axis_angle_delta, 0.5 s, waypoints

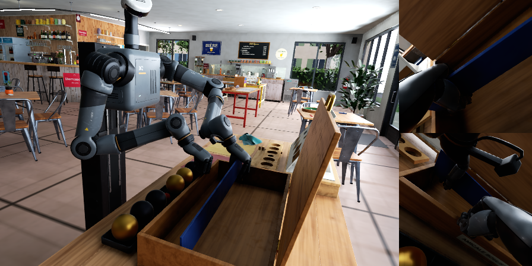R 433 -154 89, 1 2 -100, 99 -11 1, 0, tips 37 64 102, 25 43 64, 6 40 65, -13 37 60. L 560 -63 69, -5 1 -100, -99 10 5, 0, tips 17 -39 123, 24 -49 124, 6 -46 122, -13 -47 121. Base. Camera 657 -1014 495, -26 93 -26, 96 28 6

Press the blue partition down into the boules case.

right position: -0.2 -0.3 1.2; rotation: -0.49 0.87 -0.08 2.5; thumb: -0.2 -0.9 0.9; index: 0.0 -0.1 0.0; middle: 0.0 0.0 0.0; ring: 0.0 0.0 0.0
left position: 0.7 -0.1 -1.1; rotation: 0.09 -0.96 0.27 0.4; thumb: 0.6 -3.3 -1.8; index: -0.1 1.9 -1.0; middle: 0.0 0.5 -0.3; ring: 0.0 0.4 -0.2
